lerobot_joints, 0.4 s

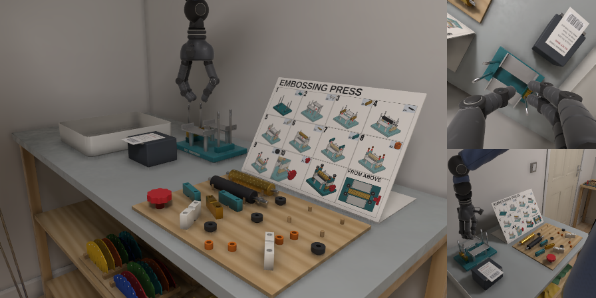R joints 95 10 -119 86 -62 6 41, 790 51 195, 0 0 -100, -58 81 0, 22, tips 0 -23 177, 15 21 178, -15 21 178. Torso joints 911. Base. Camera 107 -975 389, 58 76 -29, 79 -61 0
{"j1.pos": 95.1, "j2.pos": 9.8, "j3.pos": -118.9, "j4.pos": 86.4, "j5.pos": -62.4, "j6.pos": 6.4, "j7.pos": 41.5, "grip.pos": 14, "thumb_x.pos": 0.0, "thumb_y.pos": -23.0, "thumb_z.pos": 176.8, "index_x.pos": 15.2, "index_y.pos": 21.4, "index_z.pos": 177.7, "middle_x.pos": -15.2, "middle_y.pos": 21.4, "middle_z.pos": 178.2, "t1.pos": 911.1, "forward.pos": 0.0, "left.pos": 0.0, "turn_left.pos": 0.0}

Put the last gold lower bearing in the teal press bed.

{"j1.pos": 97.2, "j2.pos": 15.6, "j3.pos": -122.3, "j4.pos": 95.1, "j5.pos": -59.4, "j6.pos": 4.2, "j7.pos": 26.1, "grip.pos": 14, "thumb_x.pos": 0.0, "thumb_y.pos": -22.9, "thumb_z.pos": 176.8, "index_x.pos": 15.2, "index_y.pos": 21.5, "index_z.pos": 177.6, "middle_x.pos": -15.2, "middle_y.pos": 21.3, "middle_z.pos": 178.3, "t1.pos": 910.0, "forward.pos": 0.0, "left.pos": 0.0, "turn_left.pos": 0.0}
